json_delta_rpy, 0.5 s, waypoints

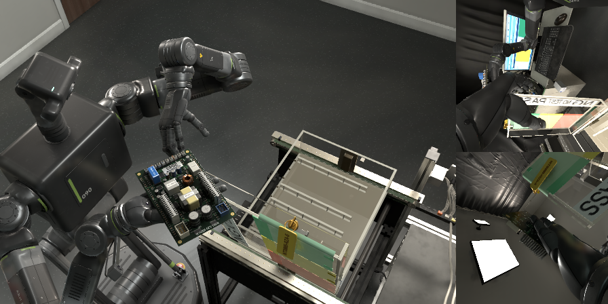R 441 -48 1503, 32 35 88, 59 65 -47, 31, tips 58 103 75, 27 144 96, 5 153 102, -18 145 98, -41 123 84. L 312 143 1335, 62 -6 -78, 13 99 3, 84, tips 15 3 125, 21 -96 126, 4 -96 125, -12 -97 121, -28 -97 106. Camera 804 -393 2221, -36 50 -79, 85 53 -4

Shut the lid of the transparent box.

{"right": {"position": {"x": 0.7, "y": -2.9, "z": 0.2}, "rotation": {"roll": -0.1, "pitch": 0.0, "yaw": 0.0}, "grip": 0.31, "thumb": {"thumb_x": -4.1, "thumb_y": 1.6, "thumb_z": -0.7}, "index": {"index_x": 0.0, "index_y": -0.4, "index_z": 0.6}, "middle": {"middle_x": 0.2, "middle_y": 0.2, "middle_z": 0.3}, "ring": {"ring_x": 0.4, "ring_y": -0.5, "ring_z": 0.7}, "little": {"little_x": 0.2, "little_y": -0.5, "little_z": 0.7}}, "left": {"position": {"x": 33.1, "y": -62.5, "z": -45.2}, "rotation": {"roll": 14.9, "pitch": -9.2, "yaw": -1.5}, "thumb": {"thumb_x": -0.1, "thumb_y": 0.7, "thumb_z": -0.2}, "index": {"index_x": 0.0, "index_y": -0.4, "index_z": -0.2}, "middle": {"middle_x": 0.0, "middle_y": -0.2, "middle_z": 0.0}, "ring": {"ring_x": -0.1, "ring_y": -0.1, "ring_z": 0.0}, "little": {"little_x": 0.0, "little_y": -0.1, "little_z": 0.0}}}
